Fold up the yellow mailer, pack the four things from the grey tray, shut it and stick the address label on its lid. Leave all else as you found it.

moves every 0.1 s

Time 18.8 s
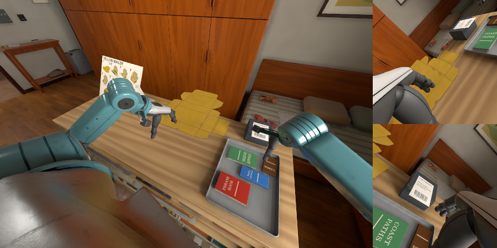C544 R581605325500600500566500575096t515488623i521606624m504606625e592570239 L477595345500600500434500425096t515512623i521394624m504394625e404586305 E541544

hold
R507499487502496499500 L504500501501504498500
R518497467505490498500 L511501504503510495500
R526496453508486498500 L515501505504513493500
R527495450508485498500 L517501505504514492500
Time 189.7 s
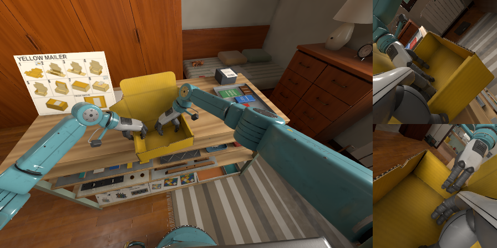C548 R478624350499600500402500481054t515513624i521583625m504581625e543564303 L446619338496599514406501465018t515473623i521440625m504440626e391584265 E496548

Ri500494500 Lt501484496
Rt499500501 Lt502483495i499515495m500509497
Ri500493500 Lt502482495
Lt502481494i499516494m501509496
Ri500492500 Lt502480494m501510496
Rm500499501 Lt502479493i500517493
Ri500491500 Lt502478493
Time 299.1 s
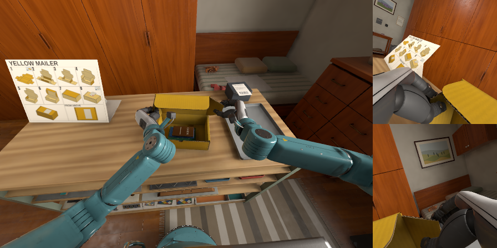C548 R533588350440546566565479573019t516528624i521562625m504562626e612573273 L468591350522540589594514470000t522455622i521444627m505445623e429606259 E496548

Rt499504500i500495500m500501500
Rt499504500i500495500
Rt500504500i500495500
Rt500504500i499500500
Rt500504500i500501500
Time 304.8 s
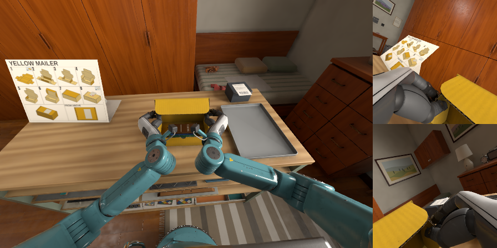C548 R522594348468530590591484538000t518544623i521559626m505556623e581599274 L470595347526531592593517468000t524455622i522441628m504446623e427609254 E496548

hold
hold
Li497529487
R495503499500498500500 L504504500
R496506498501497500500 L504507498500503500500
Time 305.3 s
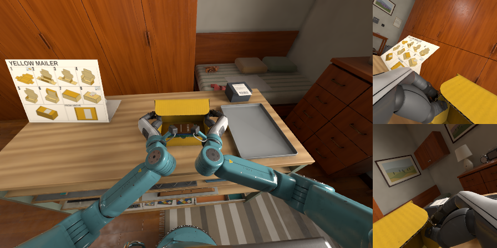C548 R522594347468528590591484538000t517544623i521559626m505556623e581599273 L470595347526530592593517468000t524455622i523441628m504446623e427609253 E496548

R496510496501497499500 L504510497502503500500
R496512495501497499500t501526486i498475488m499500500 L504512496502503500500e494501495
R496513495502497499500 L504513496502503500500e494501495
R496514495502497499500 L504513496502502500500e495501494
R496513496501497499500t500525487m501496498 L504513496502502500500
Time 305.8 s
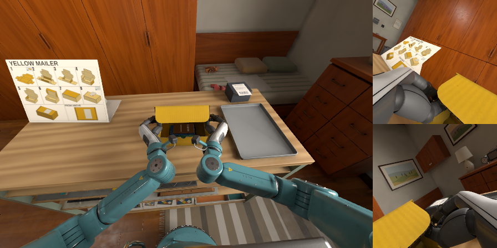C548 R522599345467523591591481538000t517544623i522558625m504556623e582601270 L470600344526524593593519469000t524455622i524441628m504446623e425610251 E496548

R496509498500497499500 L504509498
R495506499
R495504500
hold
Rt500520490i498481492m500498499
Rt500507498i499493498m500499500 L504503501
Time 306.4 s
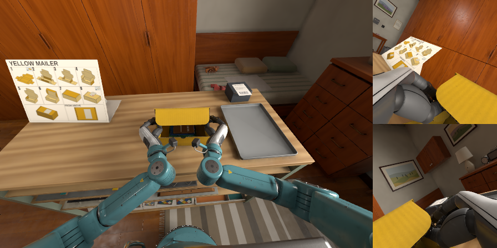C548 R522600344467523592591481538000t518543623i524558626m505555622e583601269 L470601344526523594593520469000t524455622i524441628m504446623e424610250 E496548

Rt500499500i499500500m500501500
Rt499499500i498501500m500502500
Rt499499499i499501499m500503500
R498502501499498500500t499498499i500500499m500503500
Rt499492500i500503499m500507501
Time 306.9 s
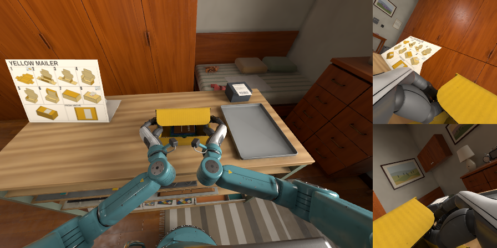C548 R521601344465524591590481540006t517540623i523563626m505558622e583601269 L470601344526524594593520469000t524455622i524441628m504446623e425610249 E496548

Rt498485501i499509499m500513502
Rt498481501i499515499m500517502
Rt499483501i499517499m499516502
Ri499513499m499509501
Rt500494500i499503500m500502500 Lt498474485i495527488
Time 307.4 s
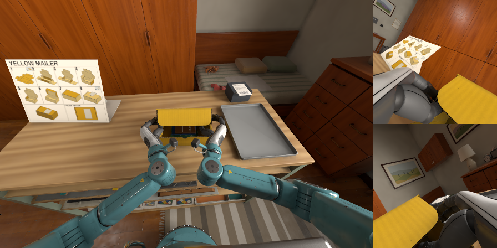C548 R521601344464524590589481540048t515518624i521584624m504579625e583601269 L471601344527524593593520468000t524455622i524442627m504446623e425610250 E496548

Ri500496501m500499500
Ri500494501
hold
R501499499
R502499497
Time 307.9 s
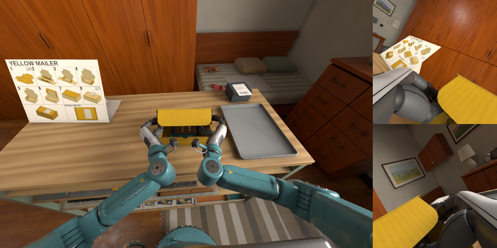C548 R521601344464524590589481541047t515516624i521578625m504577625e583601269 L471601344527524593593520468000t524455622i524442627m504446623e425610250 E496548

R504498492
R506497487e505505487
R511493484e510505485
R517490484e516499488
R524486487e524492491
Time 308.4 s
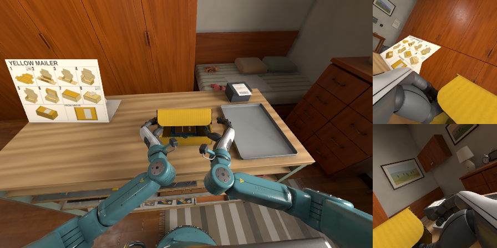C548 R527597336464524590589481541047t515516624i521578625m504577625e588602263 L471601344527524593593520468000t523456622i524442627m504446623e424610249 E496548

R528482492499499499500e529487494
R522481497494496496500e529483500
R512481500489492494500e524480507
R504481502487490492500
R500481503486489492500
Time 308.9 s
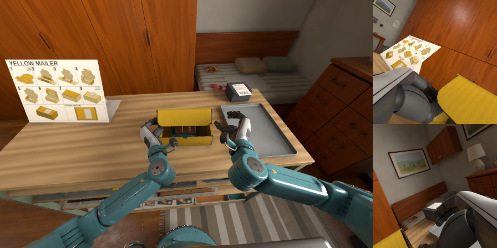C548 R535588335457542580582481554047t515516624i521578625m504577625e601593264 L471601344527524593593520468000t523456622i524442627m504446623e424610250 E496548

R498482505486489492500
R497483508487490492500
R497483508487490492500
R497483506486489492500
R495486502488488491500
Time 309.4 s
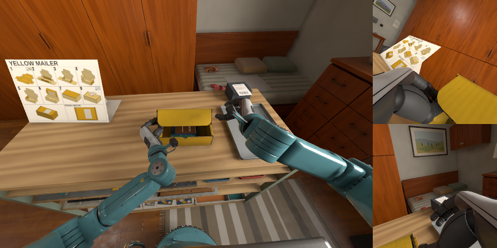C548 R533579337451566557567486573047t515516624i521578625m504577625e604583275 L471601344527524593593520468000t523456622i524442627m504446623e424610249 E496548

R492489499491487491500e502480516
R488493501494486490500
R484496505496485490500
R481497507497484490500
R480497508497484490500
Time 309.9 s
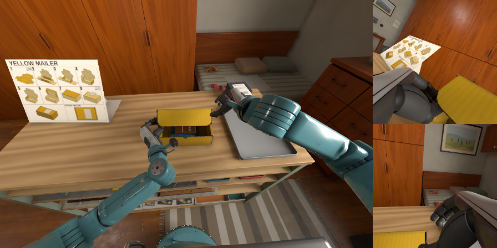C548 R525577338452580537541483589047t515516624i521578625m504577625e603575283 L471601344527524593593520468000t523456622i523442627m504446623e425610250 E496548

R480497508497484490500
R481497508497484490500
R481497508498484490500
R481497508498485490500 Lt500473485m500503499
R480498507497485490500
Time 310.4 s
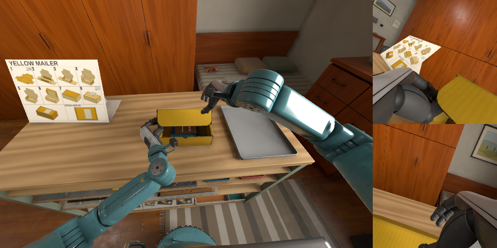C548 R515575342461590520511483598047t515516624i521578625m504577625e597569291 L471601344527524593593520468000t524456622i523442627m504446623e425610250 E496548

R481500507497485491500
R485506505499490494500
R489513503502495497500e495502502
R491518501503498500500e498508498
R493521500503500500500e499511495
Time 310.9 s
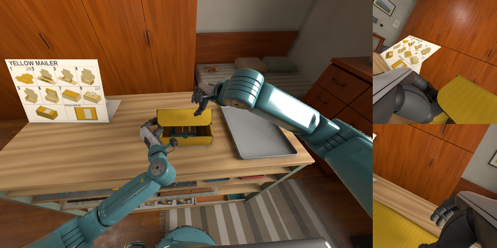C548 R508581343465593515496482598047t515516624i521578625m504577625e592568294 L471601344527524593593520468000t524456622i523442627m504446623e425610249 E496548

R495521500504500501500
R496519500505500501500 Li495528487
R499512500504500500500
R500504500
R500501500
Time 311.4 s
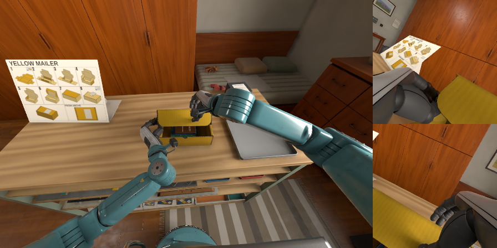C548 R507588344465591521496477597047t515516624i521578625m504577625e592573291 L471601344527524593593520468000t524456622i523442627m504446623e425610250 E496548

Rt499500500
hold
hold
R500501501
R500502501
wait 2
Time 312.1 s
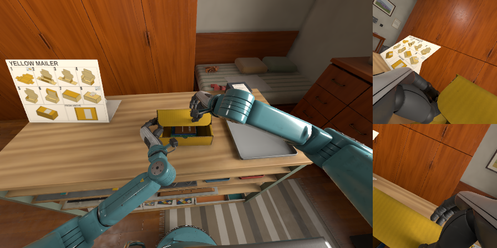C548 R507588344465591521496477597047t515516624i521578625m504577625e592573291 L471601344527524593593520468000t524456622i523442627m504446623e424610250 E496548

hold
R502502500501501500500 Lt499485493i497515495m500502499
R504502499502501500500 Lt500499500i500501500m500501500
R505503498503501500500t499499501 Lt500501500i500499500m500499500
R505503498502501500500 L500501499t500501500i501499500m500498500
R504502499501501500500 L498499493t500502500i500498500m500497500
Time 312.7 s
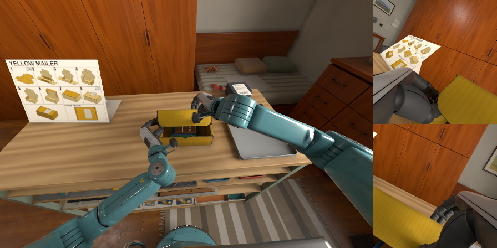C548 R508589343465591524498473596048t515515625i521578625m504578625e594574290 L471602343528525593592519467001t524458623i523440628m504445623e424610249 E496548

Rt499501500 L496496485t500502499i500498499m500497500
R501501499 L493494480t496510500i499489499m500491501
R500502499501500500500 L488492479t493518501i499487499m500485502
R500505498504500500500 L475490477t491518500i499492498m500489501e473497483
R501509497506500500500t499502499m500498500 L463488475t493511500i499499499e461492480
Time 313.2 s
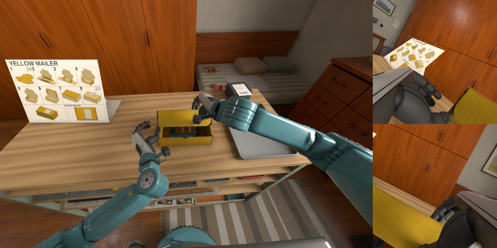C548 R509589343465590527498471596048t515515625i521578625m504579625e594575289 L464598333528525593592519467031t517475624i522428626m503431625e417610242 E496548

R501511496508500500500 L460488477t498502500m501500500e459489478
R500512496509500500500m500497500 L465489480t500498501e464487480
R500515495511500501500 L479494488t501497501m500500501e479491488
R500517494512500501500
R501518493512500500500
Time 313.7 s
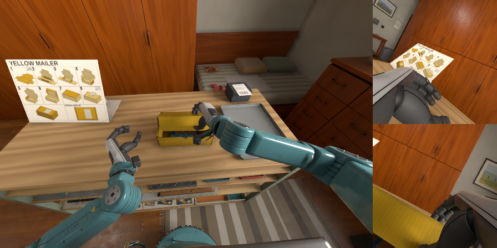C548 R509595341465583543498454589047t515516624i521578625m504578625e597582282 L450594325528525593592519467032t515477625i521430626m504430625e402605234 E496548

R501517494511500500500m499498500
R500514495
R500512497e501503496
hold
R501504500m500497500
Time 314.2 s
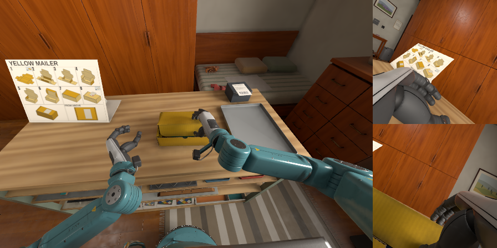C548 R509600338465578551498445583047t514516624i521578625m504578625e598586277 L450594325528525593592519467032t515476625i521430626m504430626e402605234 E496548

hold
Rt500502500
hold
R500501500495501500500
R501500498488501500500t501501500
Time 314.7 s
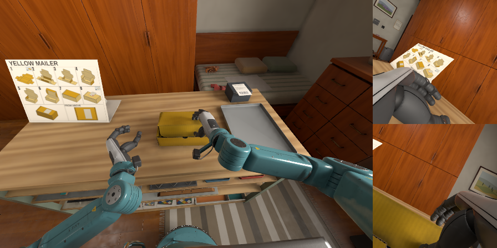C548 R509601338465581548499449586047t514516624i521578625m504579626e598586278 L450594325528525593592519467032t515476625i521430626m504430626e402605234 E496548

R501499496483500500500
R501498495480500499500m500496499
R500499494480500499500t500499500m500495499
R500500494480500499500e496487514
R500502494480500500500e496488512
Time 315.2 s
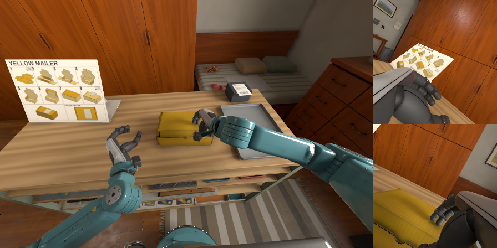C548 R509601334466592517499481598047t515516624i521578625m504577625e596580284 L450594325528525593592520467032t515476625i521430626m504430626e402605234 E496548

R500505494480500500500m500496499e495491510
R500508495483500500500
R500511497488499499500
R500511498493500500500m500499500
R500511499498500500500
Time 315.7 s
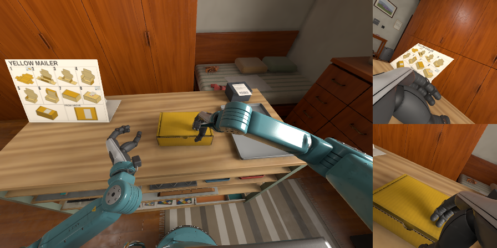C548 R509605331466594496499504600046t515516624i521578625m504575625e594578287 L450594325528525593592519467032t515476625i521430626m504430626e402605234 E496548

R500508499501500500500m500500501
Rm500501501
R500503499
Rm499502501
Rm499503501
Rm499503501
Rm499504501
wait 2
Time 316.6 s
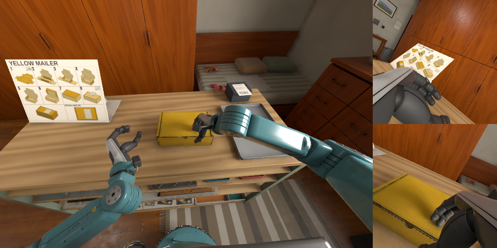C548 R509606331466594498498502600046t515516624i521578625m504576624e595579286 L450594325528525593592520467032t515476625i521430626m504430626e402605234 E496548

R502490503t500504500i500496500m500499501
R504478506t501508499i500495499
R509474513503500500500t501520496i500488498m501493498
R515479519507501499500t502529492i500482496m501489497
R521483527511501498500t499495501i500503501m500500501
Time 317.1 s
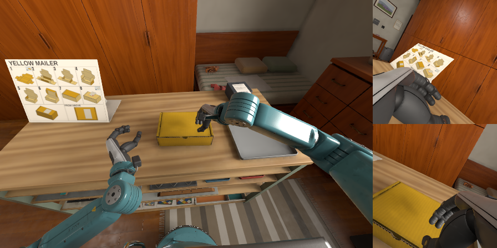C548 R513597336467594502499498600017t516535621i521565623m505570623e596574288 L450594325528525593592519467032t515476625i521430626m504430626e402605234 E496548

R526487533513501497500
R530489538514501497500t499482504e518489493
R532490540514502497500m500502500e517489493
R531491540514502497500
R530492539514501497500
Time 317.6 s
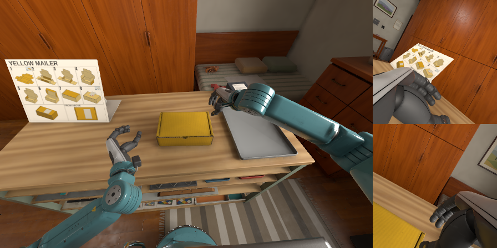C548 R529591357473593525500474596039t515520624i521574625m504574625e604569284 L450594325528525593592519467032t515476625i521430626m504430626e402605234 E496548

R531492538514501497500
R532493538514501497500
R533494534515502498500
R535496529516502497500
R537500522516502497500
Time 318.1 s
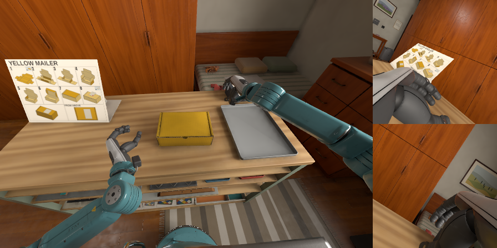C548 R547587376479584549500449586039t515520624i521574625m504574625e609569280 L450594325528525593592519467032t515476625i521430626m504430626e402605234 E496548

R539502516517502497500
R541505512518502496500e511512478
R542506509519502496500e507517477
R542507508519501497500
R541507508518501497500
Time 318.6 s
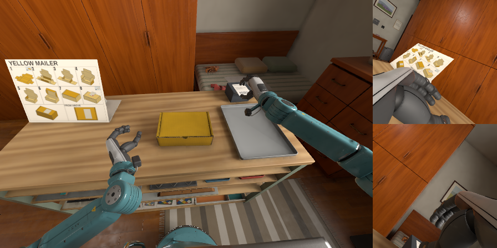C548 R569588384485565575498424565039t515520624i521574625m504574625e613577269 L450594325528525593592519467032t515476625i521430626m504430626e402605234 E496548

R537507507516502497500
R534505506515502497500
R529506504512502497500
R517506502
hold
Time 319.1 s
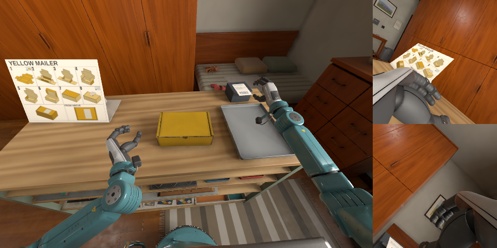C548 R585591386490548587494412547039t515520624i521574625m504574625e599595262 L450594325528525593592519467032t515476625i521430626m504430626e402605234 E496548

hold
hold
R499500500
R499501500
R501516506
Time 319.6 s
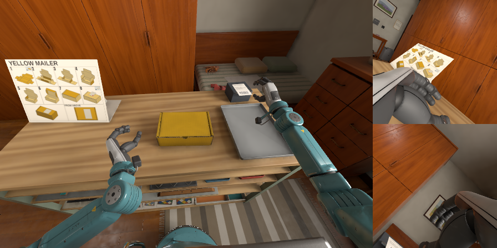C548 R585591386490547588495412547039t515520624i521574625m504574625e599596262 L450594325528525593592519467032t515476625i521430626m504430626e402605234 E496548

R502535513e448522514
R499544522e439514527
R495539529500499500500
R493516532
R493494530
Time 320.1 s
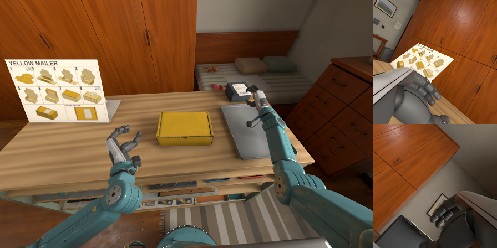C548 R584607399489546588494411546039t515520624i521574625m504574625e575597278 L450594325528525593592519467032t515476625i521430626m504430626e402605234 E496548

R500474513
R505460493
R504452482
R501451482
R499468488
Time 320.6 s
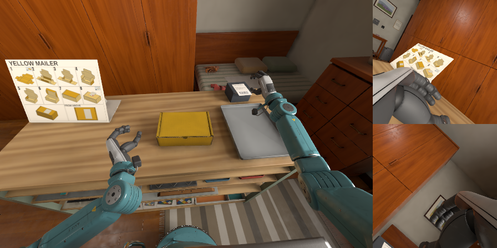C548 R585587397490547588494412546039t515520624i521574625m504574625e594592273 L450594325528525593592519467032t515476625i521430626m504430626e402605234 E496548

hold
R499499499
hold
R500501499
R500515497
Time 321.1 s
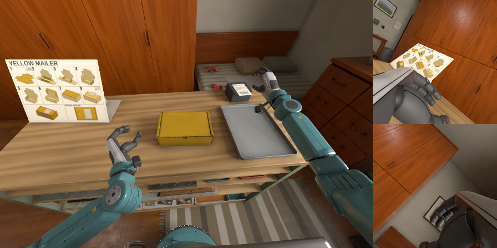C548 R585584396490547588494412546039t515520624i521574625m504574625e599590272 L450594325528525593592520467032t515476625i521430626m504430626e402605234 E496548

R501534493
R502547490
R502549491
R500540506
R497527524
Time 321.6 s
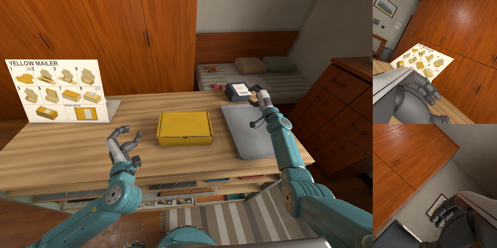C548 R585605393489547588494412546039t515520624i521574625m504574625e579601271 L450594325528525593592520467032t515476625i521430626m504430626e402605234 E496548

R494505530
R495486523
R502470506
R505460491
R503454483
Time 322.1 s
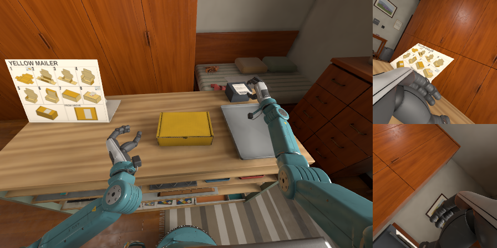C548 R585596401490547588494412547039t515520624i521574625m504574625e581595277 L450594325528525593592519467032t515476625i521430626m504430626e402605234 E496548

R500453483
R499470488
R499490495
hold
hold
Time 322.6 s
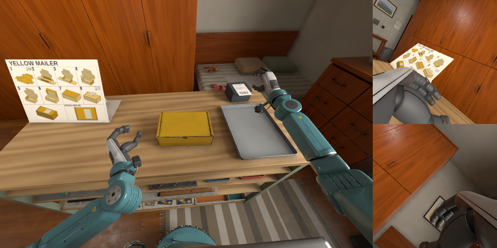C548 R585584396490547588494412547039t515520624i521574625m504574625e600589272 L450594325528525593592519467032t515476625i521430626m504430626e402605234 E496548

hold
hold
R500500500
R500499499
hold
